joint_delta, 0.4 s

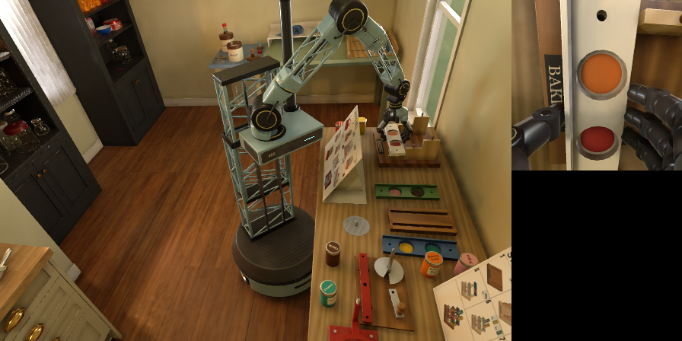R joints -59 37 15 112 -23 28 38, 280 591 89, 6 7 -100, 61 78 9, 64, tips 0 -45 175, 30 43 178, 0 43 178, -30 43 178. Torso joints 580. Base. Camera 1201 -566 1084, -71 29 -64, 47 87 -12

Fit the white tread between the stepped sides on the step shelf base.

R530522530465527557463485t500524495i500486498m500486498r500487498 B500500500
